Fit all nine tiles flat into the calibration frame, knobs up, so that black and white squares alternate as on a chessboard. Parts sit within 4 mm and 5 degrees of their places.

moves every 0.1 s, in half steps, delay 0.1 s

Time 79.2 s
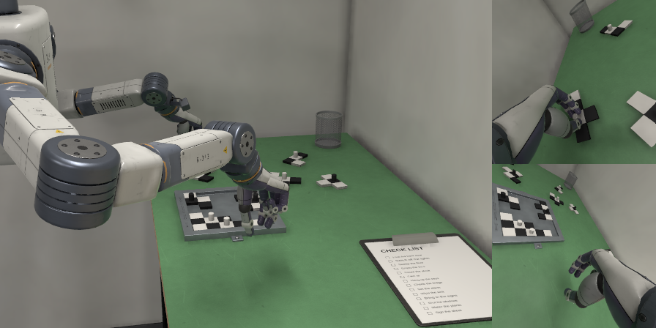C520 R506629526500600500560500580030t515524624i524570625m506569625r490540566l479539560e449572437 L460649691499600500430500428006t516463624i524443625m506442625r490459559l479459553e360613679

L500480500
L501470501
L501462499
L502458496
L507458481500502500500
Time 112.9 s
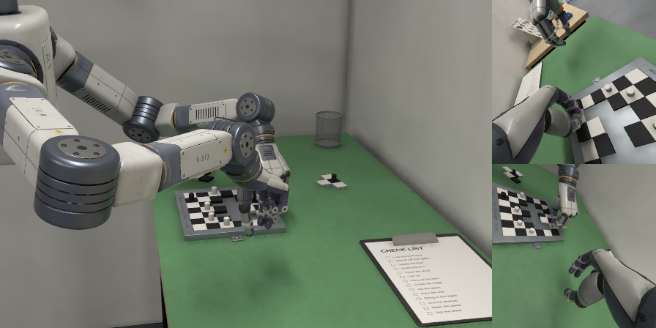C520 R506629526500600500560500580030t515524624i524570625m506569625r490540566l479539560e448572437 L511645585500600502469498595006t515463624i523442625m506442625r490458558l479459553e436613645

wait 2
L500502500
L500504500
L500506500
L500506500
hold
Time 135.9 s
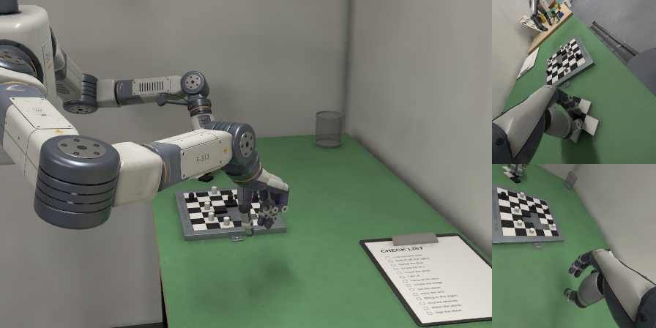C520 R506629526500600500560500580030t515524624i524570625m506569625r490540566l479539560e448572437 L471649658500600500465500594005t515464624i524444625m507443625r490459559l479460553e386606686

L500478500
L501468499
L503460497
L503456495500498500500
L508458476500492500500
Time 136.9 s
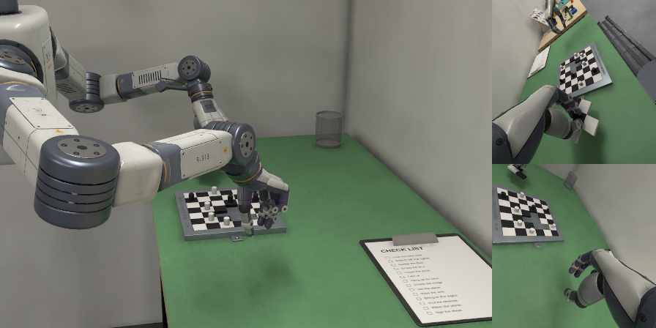C520 R506629526500600500560500580030t515524624i524570625m506569625r490540566l479539560e448572437 L477635643500600501450499587005t515464624i524444625m507443625r490459558l478459553e392607684

L532502407499472499500
L530500408500472500500
L530500408500472500500
L530498408500472500500
L530500408499472499500
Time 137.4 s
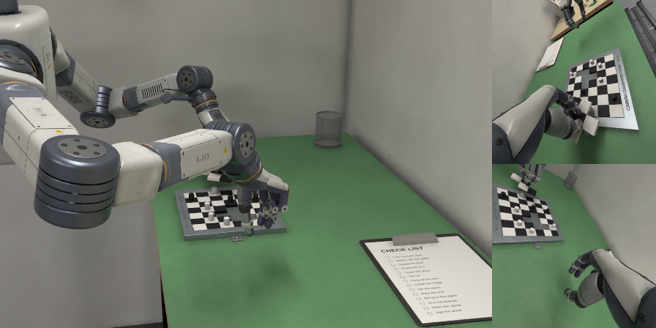C520 R506629526500600500560500580030t515524624i524570625m506569625r490540566l479539560e448572437 L484636619499600500431499572005t515464624i524444625m507443625r490459558l478459553e404616674

L530498408499470499500
L529502409500470500500
L530504408500472500500
L527514416500476500500
L522526432500480500500
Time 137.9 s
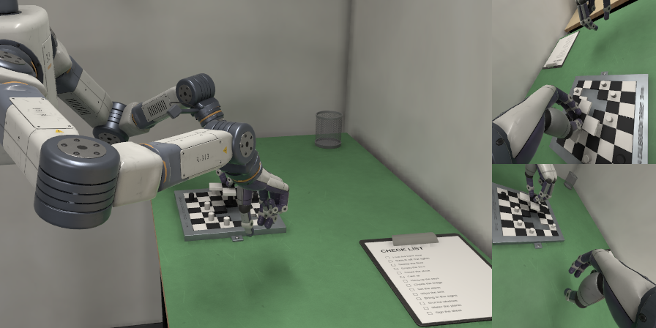C520 R506629526500600500560500580030t515524624i524570625m506569625r490540566l479539560e448572437 L491636599499600500416499555005t515464624i524444625m507443625r490459558l478459553e414622660

L514532455500486500500
L505532479
L502526493
L500520500
L500512500
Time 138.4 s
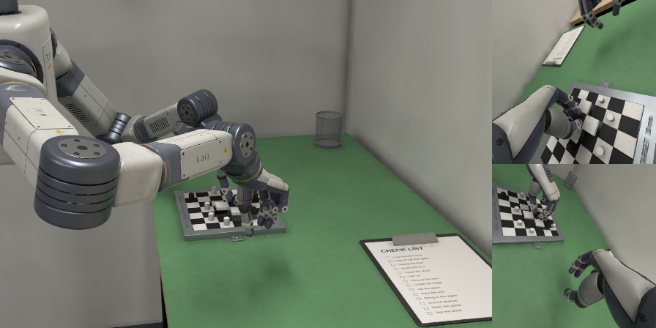C520 R506629526500600500560500580030t515524624i524570625m506569625r490540566l479539560e448572437 L495643588499600500411499546005t515464624i524444625m507443625r490459558l478459553e416626651

hold
hold
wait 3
L499502501500500494500m499504498r500499499
L499504501500502492500
L497504503500502492500
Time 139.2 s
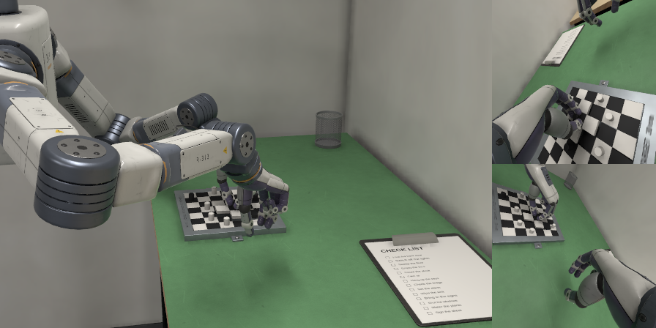C520 R506629526500600500560500580030t515524624i524570625m506569625r490540566l479539560e448572437 L495644589500600500411501546005t515464624i524444625m506443625r490458558l478459553e415626651

L499504501499502493500
hold
hold
hold
hold
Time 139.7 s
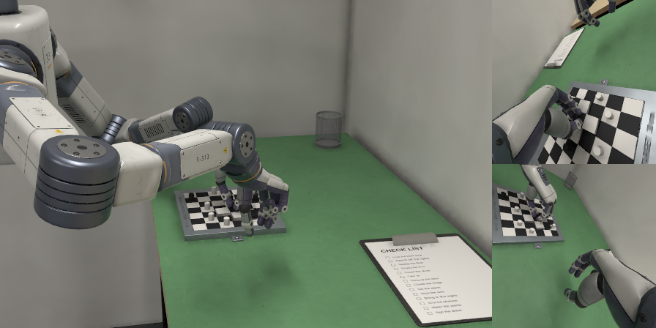C520 R506629526500600500560500580030t515524624i524570625m506569625r490540566l479539560e448572437 L494645589505600499412505547005t516464624i524444625m506444625r490458557l478459552e413627652

hold
L500500500497508500500
L500500500496516501500
L500500503496514501500t499495499
hold
hold
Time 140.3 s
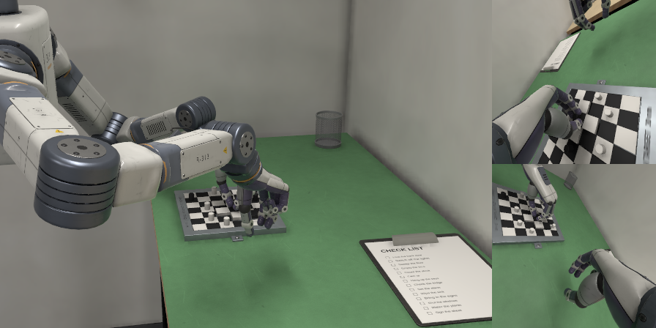C520 R506629526500600500560500580030t515524624i524570625m506569625r490540566l479539560e448572437 L494645589505600497416506554005t515464624i524444625m506444625r490458557l478459552e413626654

Lt499497499i500501500m500503498r499500501
Ll500500501
hold
Lm500503499r500500501
hold
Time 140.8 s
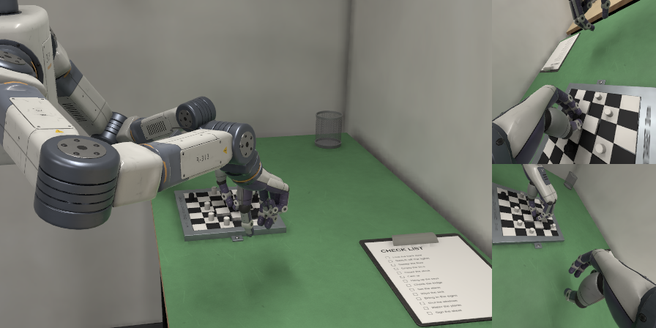C520 R506629526500600500560500580030t515524624i524570625m506569625r490540566l479539560e448572437 L494645589505600497416506554006t515465624i524444625m506444625r490458558l478459553e413626654

hold
L500500497500500503500
L500500497498500504500
L500504497
L500508500
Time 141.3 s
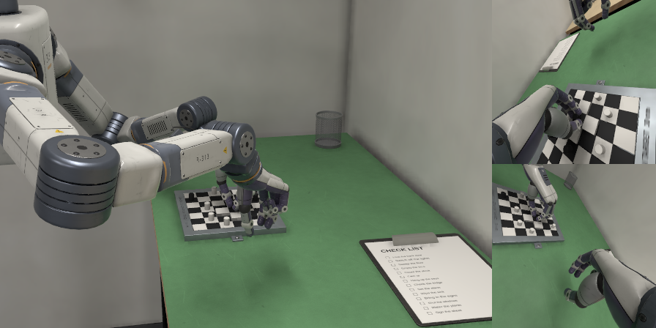C520 R506629526500600500560500580030t515524624i524570625m506569625r490540566l479539560e448572437 L494646588503600496416505554006t515465624i524444625m506443625r490458559l478459553e413626654

hold
hold
hold
hold
hold
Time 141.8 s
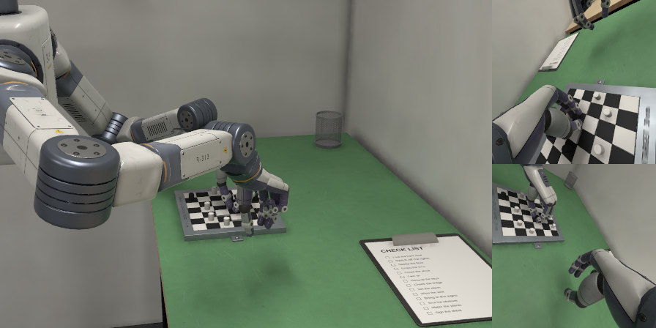C520 R506629526500600500560500580030t515524624i524570625m506569625r490540566l479539560e448572437 L494646589503600496416505554006t515465624i524444625m506443625r490458559l478459553e413626654

L501500501500498500500
L501500501501496501500
L500502500503498503500
L501502499504500504500
L501504499504500504500
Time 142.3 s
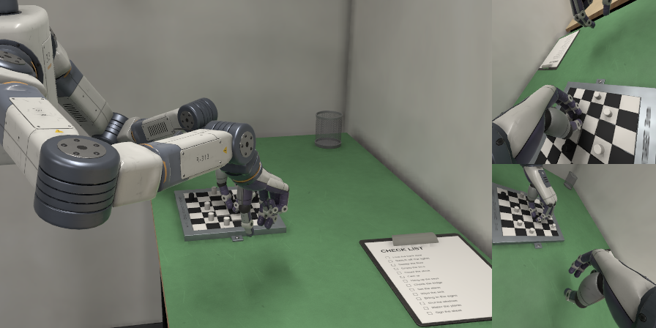C520 R506629526500600500560500580030t515524624i524570625m506569625r490540566l479539560e448572437 L494647589501600498415502553006t515465624i524444625m506443625r490458559l478459553e414626653

L501504499504500504500
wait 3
Lt500496499i499501500m500502499l501501501
hold
hold
Lt500498499m500501499
Lt500501500i501500500m500501500l500499500
Lt500502500i500498500m500498500
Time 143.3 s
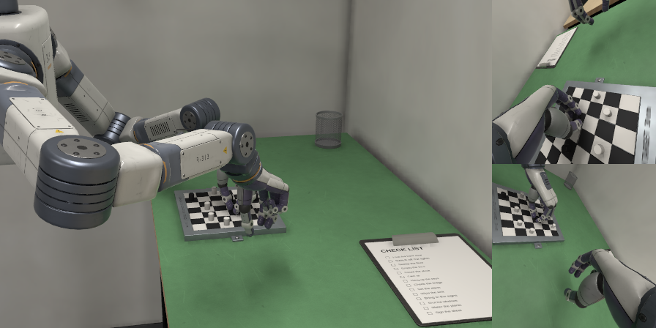C520 R506629526500600500560500580030t515524624i524570625m506569625r490540566l479539560e448572437 L494647589499600499415500553007t515465624i524444626m506443625r490458559l479460554e415626653

Lt500504500i500495500m500496500
Lt500510500i500488500m500488500r500501501l500501501
Lt500508500i500488500r500500502l501502503
Li500492500r500500502
Lt500502500r500500502l501501504
Lr500500502l500500502
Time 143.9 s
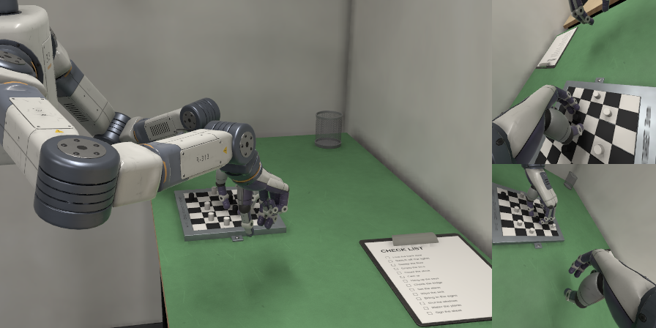C520 R506629526500600500560500580030t515524624i524570625m506569625r490540566l479539560e448572437 L494647589499600499415500553029t515475624i524431626m506431625r490458561l479461557e415626653

Lr500500502l500500502
Lr500500502
hold
Lr500501501
Lr500501501
hold
L500498500r500501501
L500492500
L500484500
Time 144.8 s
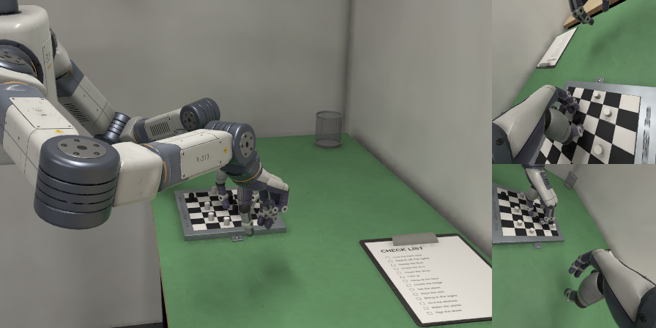C520 R506629526500600500560500580030t515524624i524570625m506569625r490540566l479539560e448572437 L494647589499600499415500553030t515476624i524431626m506431625r490460566l479461559e415625653

L500472500
L500464500
L501456499
L501454499
L500452500
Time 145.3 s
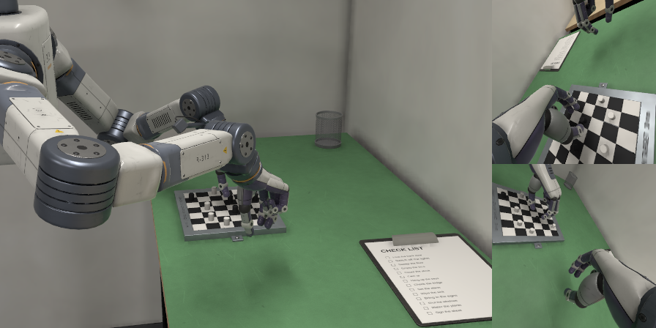C520 R506629526500600500560500580030t515524624i524570625m506569625r490540566l479539560e448572437 L495638589499600499415500553030t515476624i524431626m506431625r490460566l479461559e419623653

L499452501
L499450501
L500450500
L500452500
L501452504
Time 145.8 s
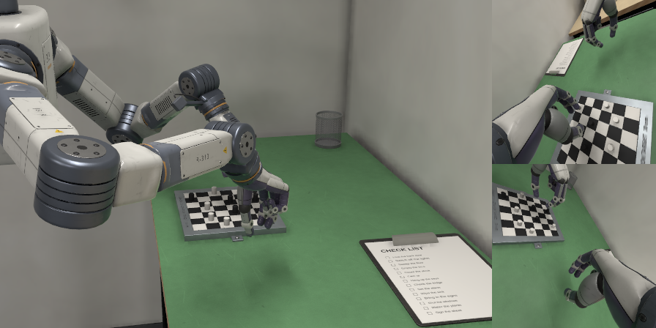C520 R506629526500600500560500580030t515524624i524570625m506569625r490540566l479539560e448572437 L494627589499600499415500553030t515476624i524431626m506431625r490460566l479461559e424620653

L496456522500498500500
L490462546
L486474572500496500500
L483486588500496500500
L481496595500494500500
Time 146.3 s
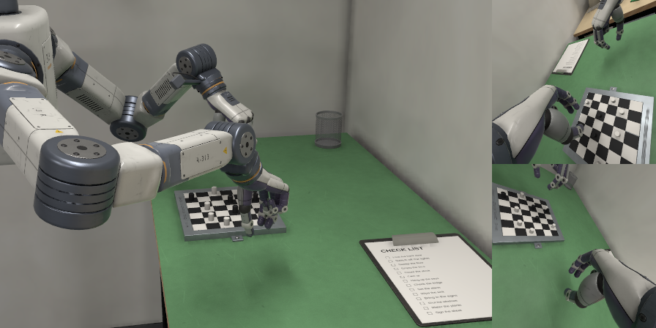C520 R506629526500600500560500580030t515524624i524570625m506569625r490540566l479539560e448572437 L492617601500600499414500550030t515476624i524431626m506431625r490460566l479461559e423615661

L481500598
L482500597501496501500
L482498597501494501500
L481500598500494500500
L481500598500494500500e437486543
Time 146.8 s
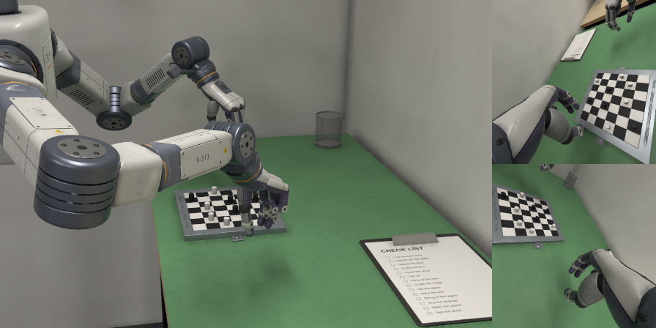C520 R506629526500600500560500580030t515524624i524570625m506569625r490540566l479539560e448572437 L487617626500600499411500546030t515476624i524431626m506431625r490460566l479461559e408612675

L479502597e440484538
L481502595501496501500
L481502595503494500500
L481500592501494499500
L482500581500496500500
